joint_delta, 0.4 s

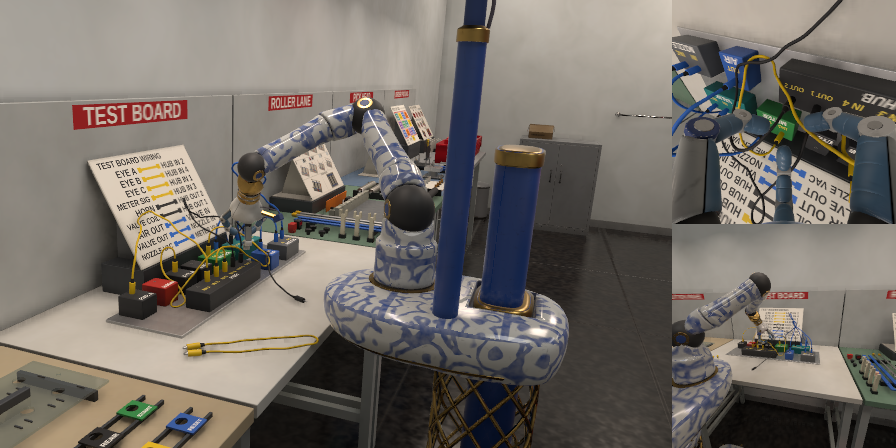R joints 59 55 72 114 -94 69 -11, 551 -146 140, 30 -40 -87, 43 87 -25, 39, tips 0 -26 132, 28 16 133, -22 13 133. Torso joints 589. Base. Camera -198 1274 597, 31 -92 -25, -94 -33 5

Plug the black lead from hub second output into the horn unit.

R531481556498628532389499t500499500i497498500m500500500 B500500500
